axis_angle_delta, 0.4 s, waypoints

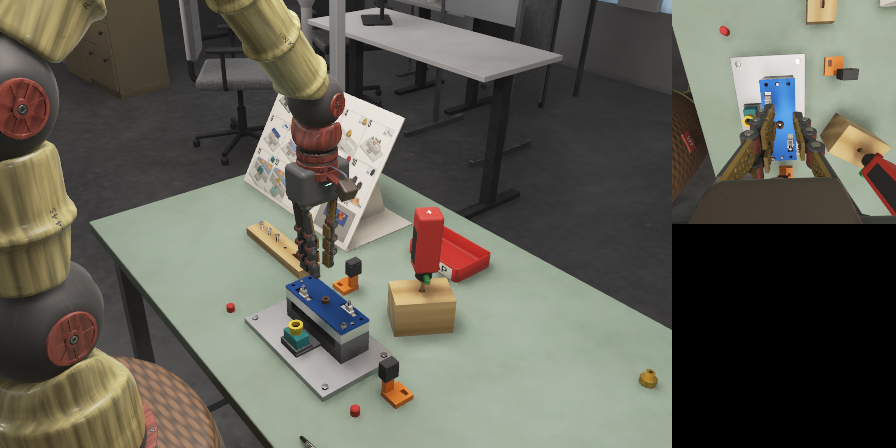R 498 90 144, 0 0 -100, 99 -14 0, 24. Camera -100 -562 735, 60 61 -51, 71 -70 0

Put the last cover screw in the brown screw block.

position: -3.6 -8.2 -0.4; rotation: -0.82 0.41 -0.39 0.8
